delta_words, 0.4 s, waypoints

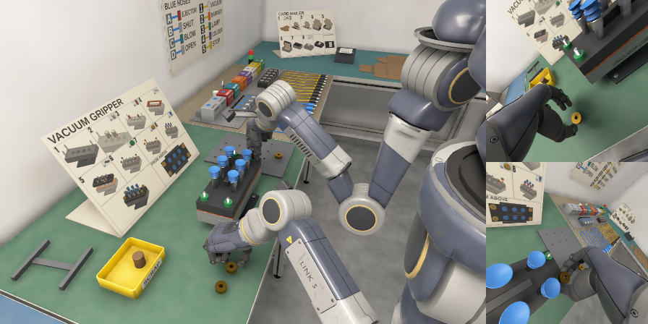R 35 475 726, 0 100 0, -19 -1 98, 18, tips 13 29 124, 24 62 126, 7 62 125, -10 41 57, -21 40 52. L -26 566 433, 0 100 0, 92 0 -39, 37, tips 15 -21 125, 24 -73 126, 6 -73 126, -10 -40 66, -22 -39 59. Base. Camera 1411, 0 57 82, 100 0 0

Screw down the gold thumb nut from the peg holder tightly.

R left 1 tipaway 0 open 3t499498500i500502500m500502500r500500501l500500500 L right 0 open 1t500500500i500500500m500500500r500500499l500500500 B500500500
